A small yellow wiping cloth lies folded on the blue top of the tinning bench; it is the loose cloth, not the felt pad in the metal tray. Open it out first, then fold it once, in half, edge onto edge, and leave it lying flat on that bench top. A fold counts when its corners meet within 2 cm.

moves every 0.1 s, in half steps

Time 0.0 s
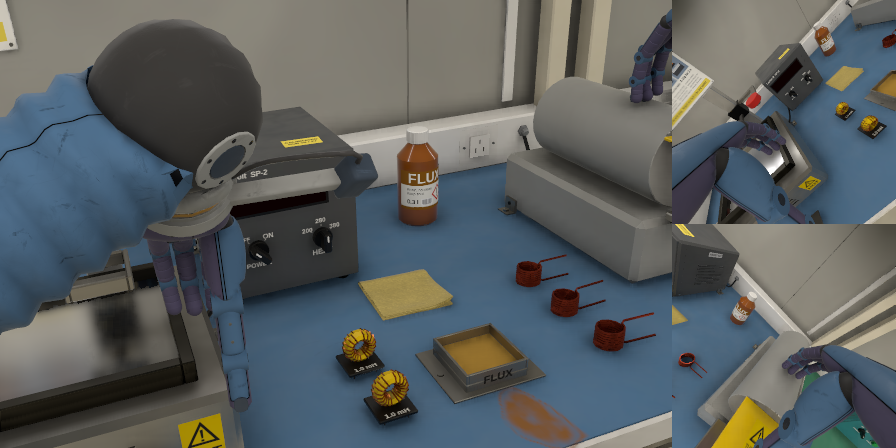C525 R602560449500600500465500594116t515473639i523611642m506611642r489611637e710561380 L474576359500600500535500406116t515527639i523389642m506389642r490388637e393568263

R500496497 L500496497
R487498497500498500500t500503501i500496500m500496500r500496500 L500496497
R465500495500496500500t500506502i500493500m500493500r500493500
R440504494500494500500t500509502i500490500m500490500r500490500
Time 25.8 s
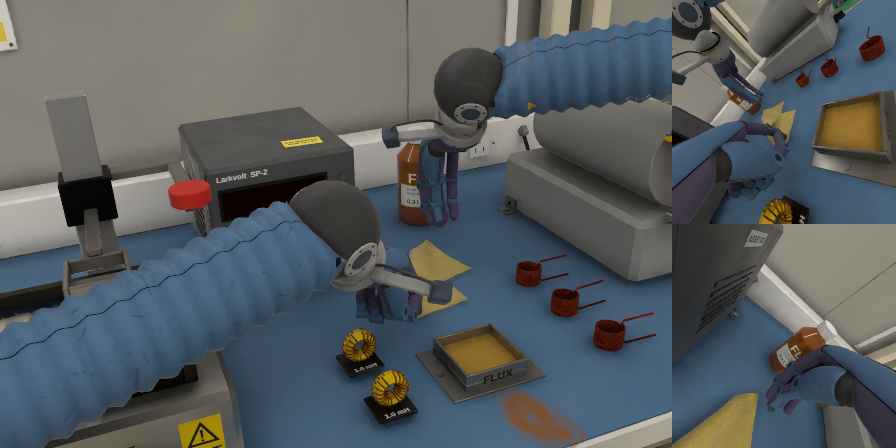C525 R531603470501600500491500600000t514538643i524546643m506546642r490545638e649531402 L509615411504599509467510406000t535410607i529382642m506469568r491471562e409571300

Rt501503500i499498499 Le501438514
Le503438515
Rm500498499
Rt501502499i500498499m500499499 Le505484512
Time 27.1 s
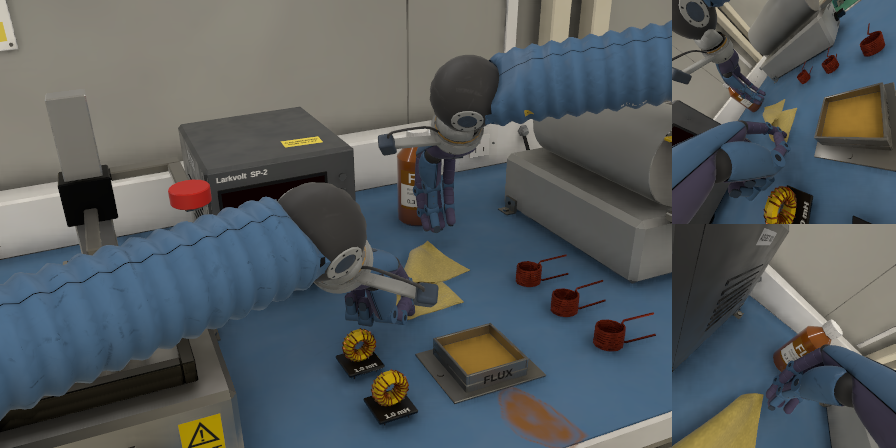C525 R530605469501600500491500600000t514540643i524547643m505547643r490546638e648532402 L506615410504600509466510406000t535410607i531380641m506469568r491471562e407559298

R492510488 L474506491i497509503
R491510489 L475506492
R491510489t500500499 L475506492i497509503
R492510488t501501499 L475506492i497509503
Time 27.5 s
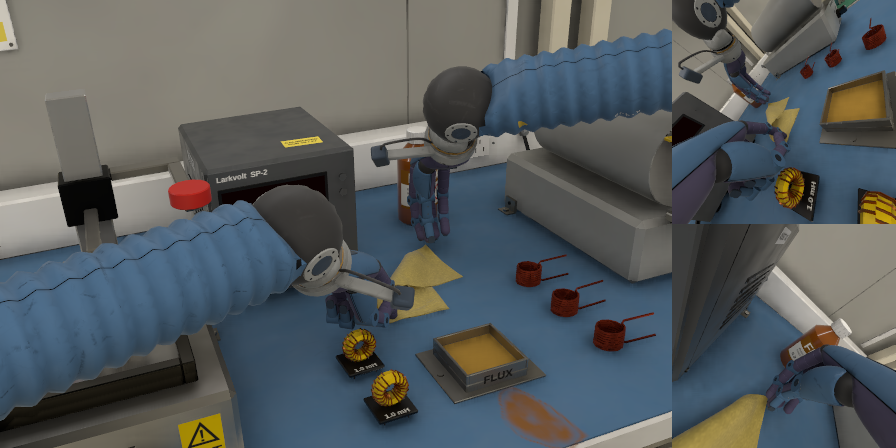C525 R528608467501600500491500600000t514539643i524547643m505547643r490546638e646533402 L501615409504600509466510406000t535410607i530381641m506469568r491471562e405559294

L484506494
Rt500498500
Li498509503
hold
R501498498t500500499 Li498509504
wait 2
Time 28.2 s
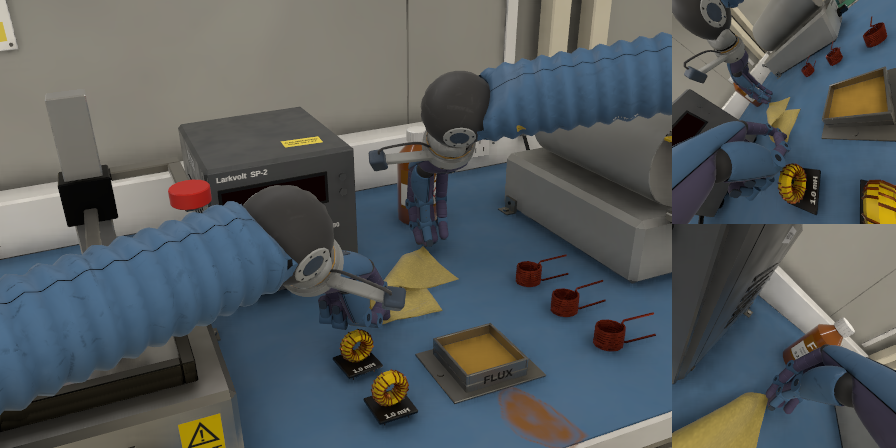C525 R527609466501600500491500600000t514539643i524547643m505547643r490546638e646533402 L499615409504600509466510406000t535410607i529382642m506469568r491471562e404559293

Rt500498500
Li499509503
hold
Rt500500499m501498499 L498508496i499509502
Rt500501499
hold
Rt500499500
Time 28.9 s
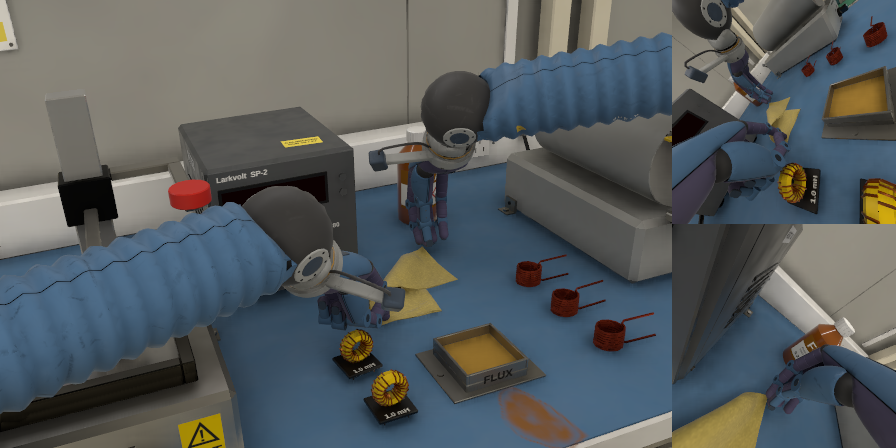C525 R527609466501600500491500600000t515539643i524547643m506547643r490546638e646533402 L499615409504600509466510406000t535410607i530382642m506469568r491471562e404559292

Rt500498500m500499500
Li499508503
Rt500500499
hold
hold
Rt500498499
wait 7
Li498508503
hold
Rm499499499
Li499507503
hold
hold
Li499507502
hold
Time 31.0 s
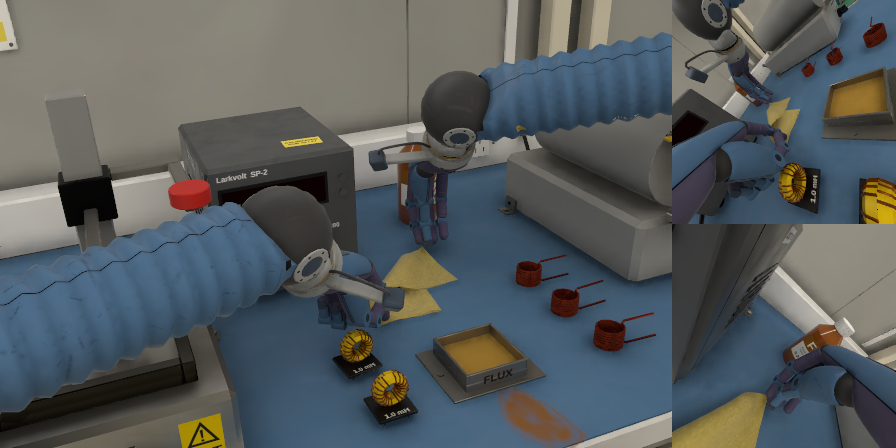C525 R527609466501600500491500600000t515540643i524547643m505547643r490546638e646533402 L499615409504600509466510406000t535410607i529382642m506469568r491471562e404559292

hold
Rm501498499 Li499507502
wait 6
Ri500499500
hold
hold
Rt499497499
hold
hold
hold
Rm500499500
hold
hold
hold
hold
hold
Ri499498499
hold
hold
hold
Li499506503
hold
hold
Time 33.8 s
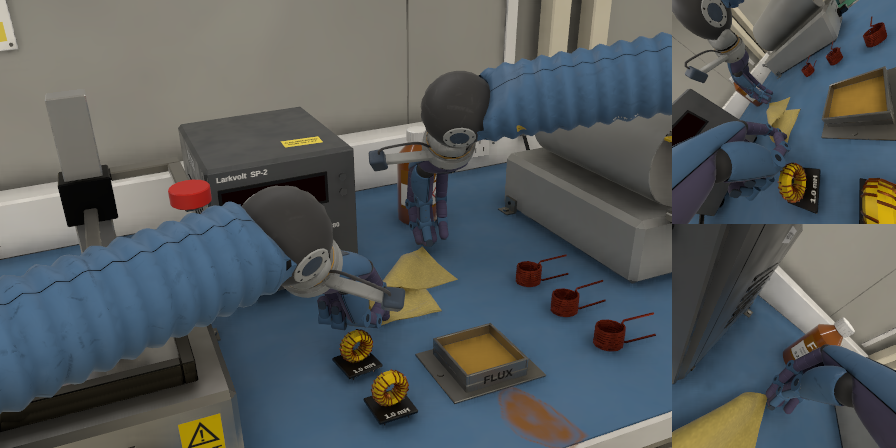C525 R527609466501600500491500600000t515540643i524547643m506548643r490546638e646533402 L499615409504600509466510406000t535410607i529382642m506469568r491471562e404559292

L501508498
Li500507502
Li500506501
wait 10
Li499506503
hold
hold
